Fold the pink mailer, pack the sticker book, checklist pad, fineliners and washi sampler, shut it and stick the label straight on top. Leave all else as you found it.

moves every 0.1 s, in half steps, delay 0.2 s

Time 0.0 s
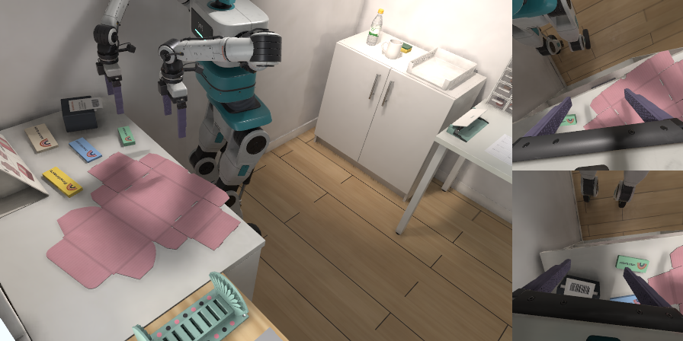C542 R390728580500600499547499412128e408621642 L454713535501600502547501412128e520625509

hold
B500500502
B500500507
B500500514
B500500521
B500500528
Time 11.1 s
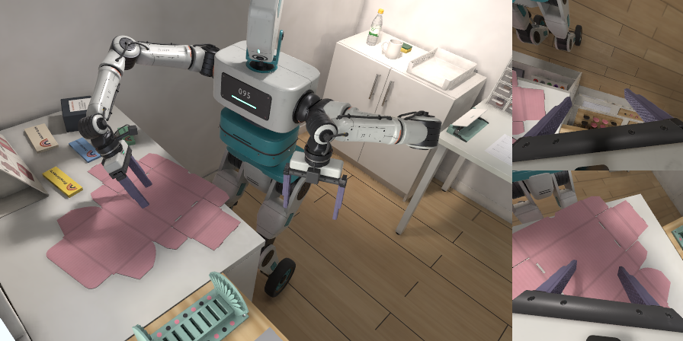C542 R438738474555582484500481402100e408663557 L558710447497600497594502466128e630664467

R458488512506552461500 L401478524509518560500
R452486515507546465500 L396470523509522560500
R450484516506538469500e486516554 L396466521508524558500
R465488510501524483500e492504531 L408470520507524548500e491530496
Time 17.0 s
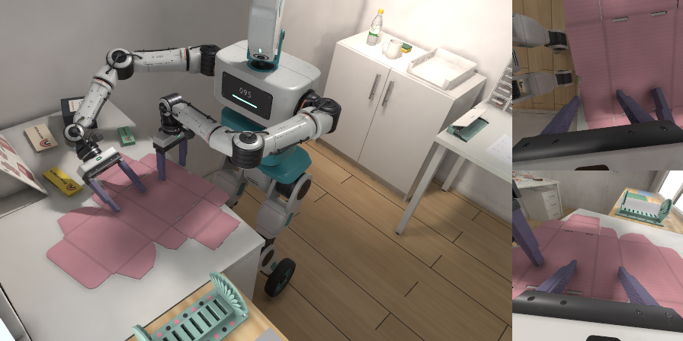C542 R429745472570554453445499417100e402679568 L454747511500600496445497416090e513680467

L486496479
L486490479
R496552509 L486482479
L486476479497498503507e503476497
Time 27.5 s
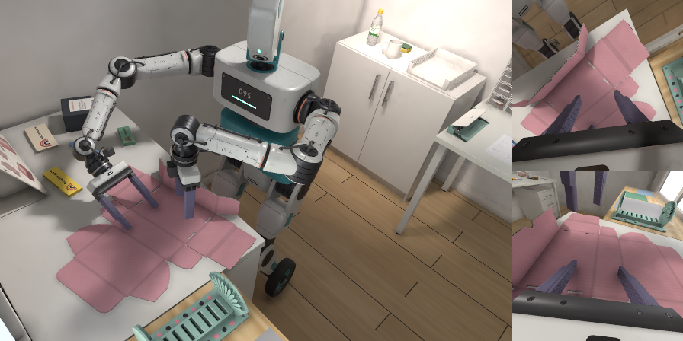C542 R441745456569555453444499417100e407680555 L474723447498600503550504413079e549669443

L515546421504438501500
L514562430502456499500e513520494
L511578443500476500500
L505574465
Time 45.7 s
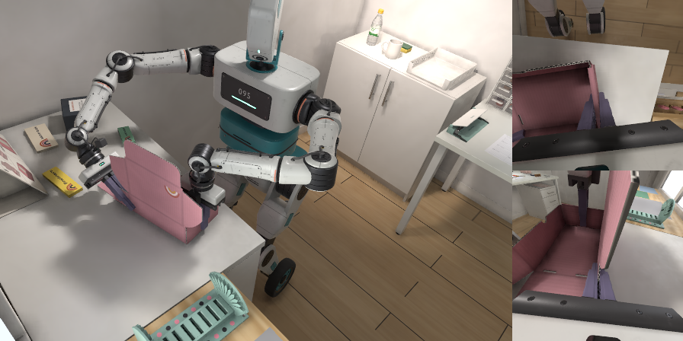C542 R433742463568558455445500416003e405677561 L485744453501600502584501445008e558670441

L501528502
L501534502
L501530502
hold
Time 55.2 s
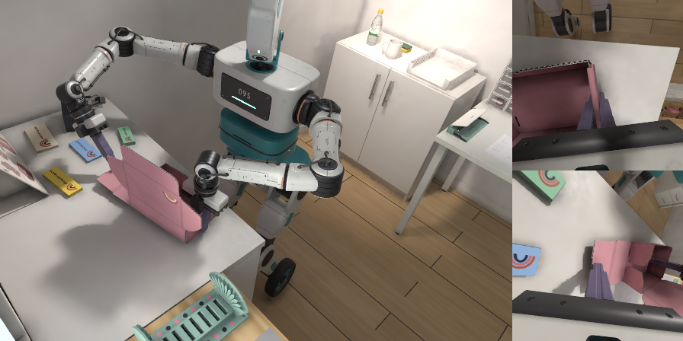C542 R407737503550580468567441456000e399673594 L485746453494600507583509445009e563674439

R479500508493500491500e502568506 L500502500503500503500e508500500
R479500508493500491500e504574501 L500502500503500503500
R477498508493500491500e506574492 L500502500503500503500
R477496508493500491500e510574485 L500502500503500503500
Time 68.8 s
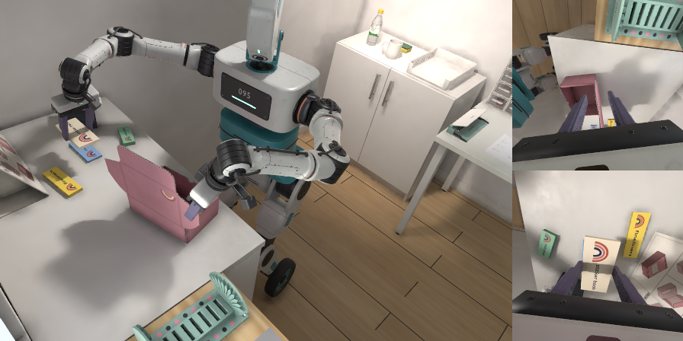C542 R382719517479596517434498425071e402662578 L485696423472592529445510417050e563663441

R614498439499488498500e526466437
R613498437499488498500
R613500437499490498500
R611502436499490498500
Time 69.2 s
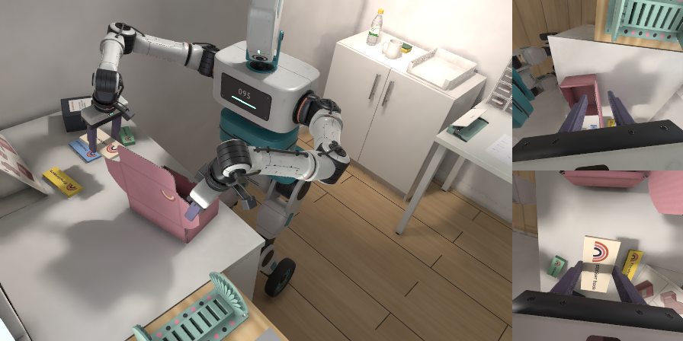C542 R407718504477596515441499420071e407655565 L485695423472592529445510417050e563663441

R610502432499492498500
R607502429
R605502429
R605502429e577494418
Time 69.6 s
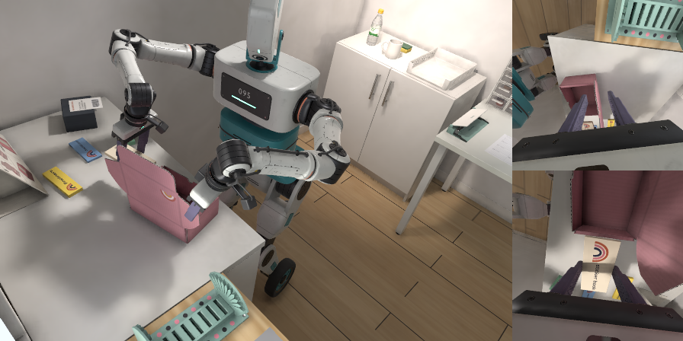C542 R431718489477596514446499416071e418654546 L485696423472592529445510417050e563663441

R607502430
R602510434
R576550452
R543590469
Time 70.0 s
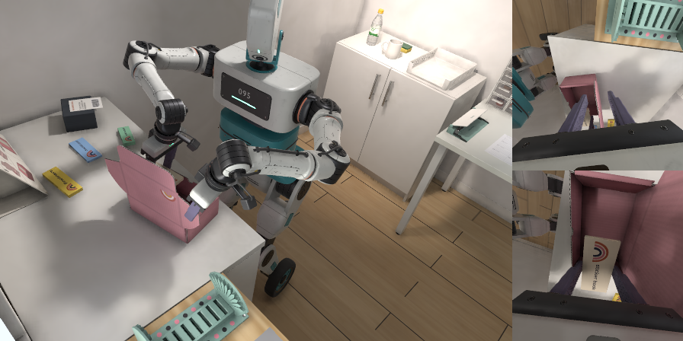C542 R454719474477596514446499416071e436654529 L485696423472592529445510417050e563663441

R517604487
R503594495
R499570498
R500546500
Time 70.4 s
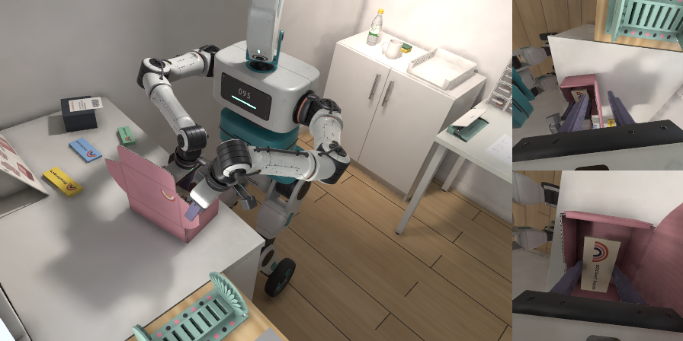C542 R463737469477596514446499416071e440665523 L485696423472592529445510417050e563663441

R499522502
R498506501
hold
hold
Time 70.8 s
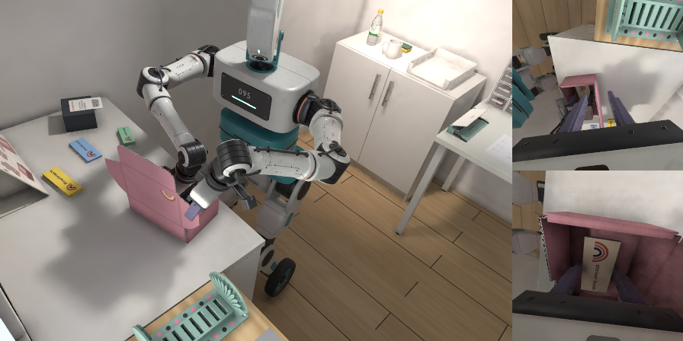C542 R462746469477596513446499416071e439668523 L485696423472592529445510417050e563663441

R500500500500500500514
R500500500500500500513
hold
hold
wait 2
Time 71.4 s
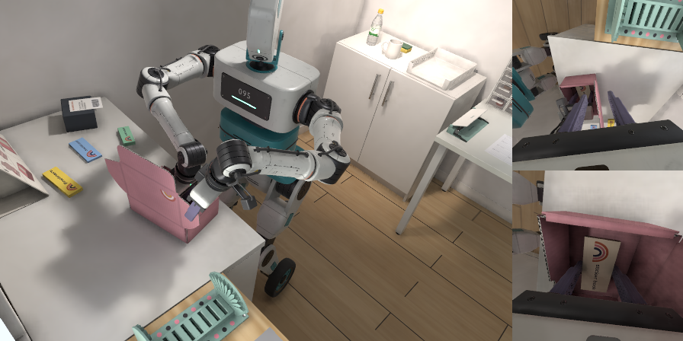C542 R462746468477596513446499416084e439668523 L485696423472592529445510417050e563663441

R500490500
R500448500
R499402502
R488384510
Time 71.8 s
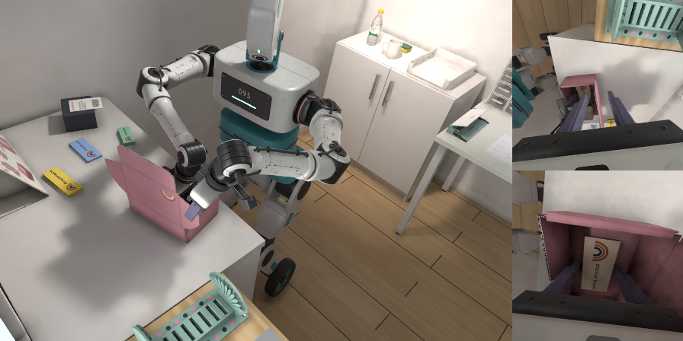C542 R462744468477596514446499416084e440666523 L485696423472592529445510417050e563663441

R473394522502500499503
R442436543500502500500
R412478562498504499500
R396500573496506495500
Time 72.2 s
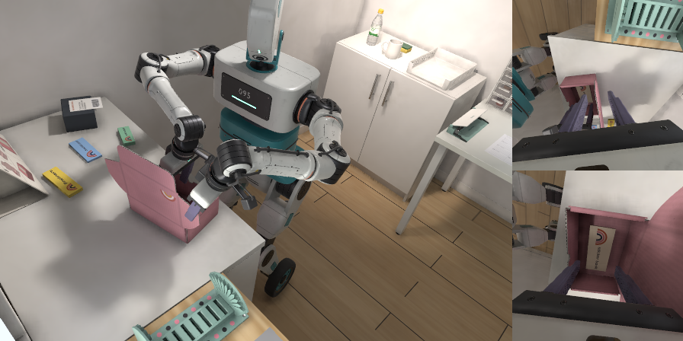C542 R458721472478597513446499416084e434655530 L485696423472591529445510417050e563663441

R394502573495506491503
R396504573495506491496e422504601
R398504574496508493500
R402502573496508493500
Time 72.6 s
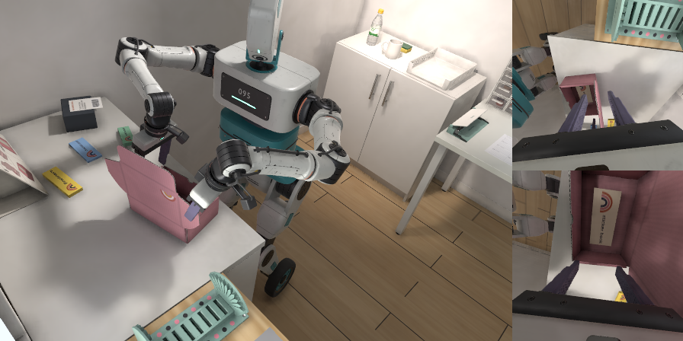C542 R436720487482598510443498418088e414655551 L485696423472591529445510417050e563663441

R402502571495508491505
R400502572496508493500
R398502574496506493500
R400502574496506493500
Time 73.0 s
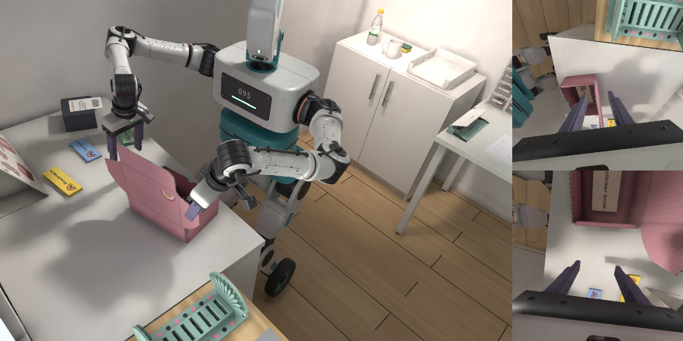C542 R414721503489599506438498422083e403659574 L485696423472591529445510417050e563663441

R400502574494508493500e490516584
R402502571494508493500e496512576
R403506569494506493500
R413530562496504495500
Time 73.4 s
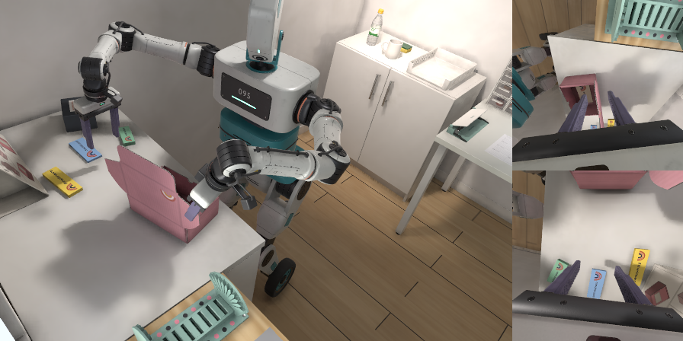C542 R392721519495600502434498425083e401664593 L485696423472591529445510417050e563663441

R431550549
R460538528
hold
R499500498501502502500
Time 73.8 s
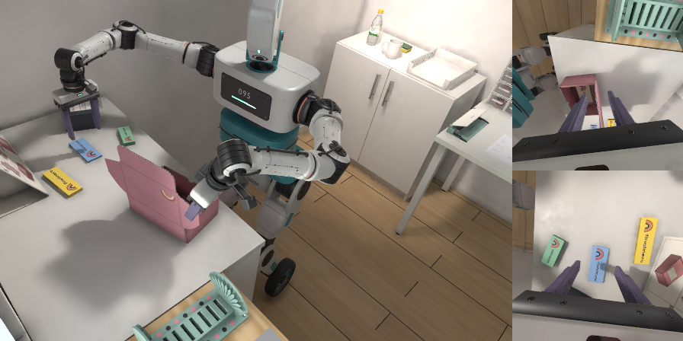C542 R375728531499600500432499427083e401669601 L485696423472592529445510417050e563663441

hold
hold
R497530503
R491558507
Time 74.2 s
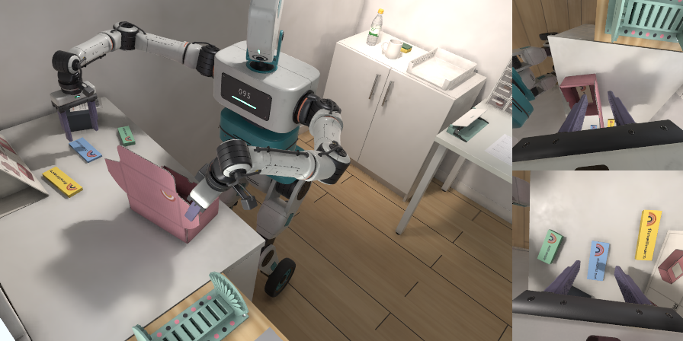C542 R375729531499600500431499427083e401668601 L485696423472592529445510417050e563663441

R491570507
R495564504
R499552502
R501538502
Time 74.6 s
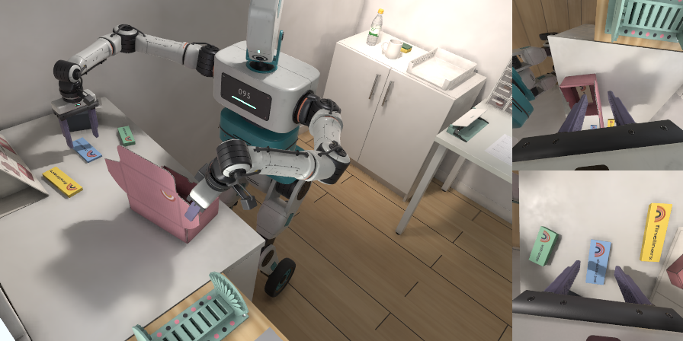C542 R373740532499600500431499427083e400673601 L485696423472592529445510417050e563663441

R501520502
R500506500
hold
R500500500500500500460
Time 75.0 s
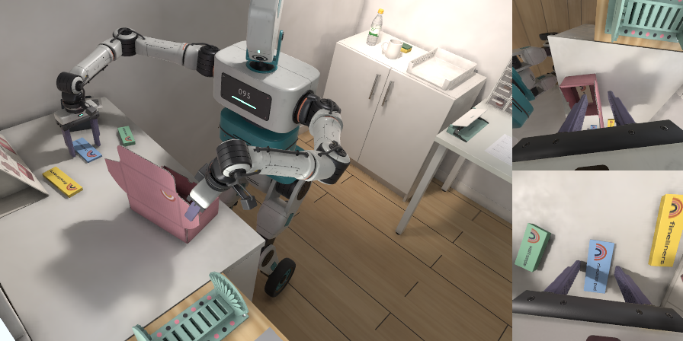C542 R373747532499600500431499427083e400675602 L485696423472592529445510417050e563663441

R500500500500500500460
R500500500500500500460
hold
R500500500500500500460
R500500500500500500490
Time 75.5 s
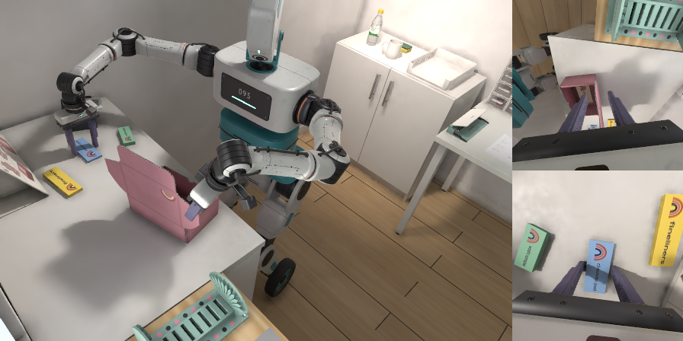C542 R373747532498600500431499427054e400675602 L485696423472592529445510417050e563663441

R500500500500500500490
R500500500500500500490
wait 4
R500446500
R503392497e503462497
R519376486500498500500
R538394473
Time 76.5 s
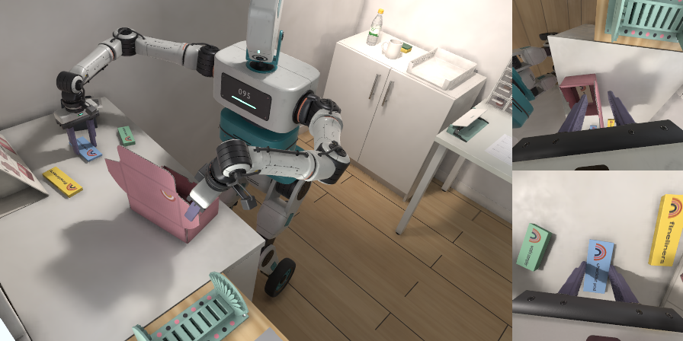C542 R373740532498600500431499427054e400671602 L485696423472592529445510417050e563663441

R566434453502496499500
R590472435502492499500
R602494426500492500500
R605500423499492498500e503484443
